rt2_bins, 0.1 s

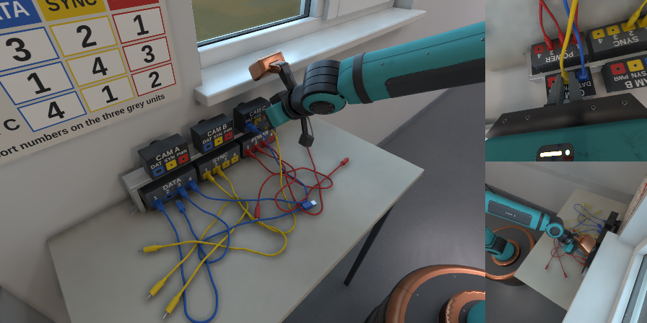R 661 387 120, 68 22 -70, -31 95 0, 10. Camera 131 655 506, 70 -26 -66, -37 -93 -3

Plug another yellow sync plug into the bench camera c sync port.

0 132 129 130 128 128 128 255
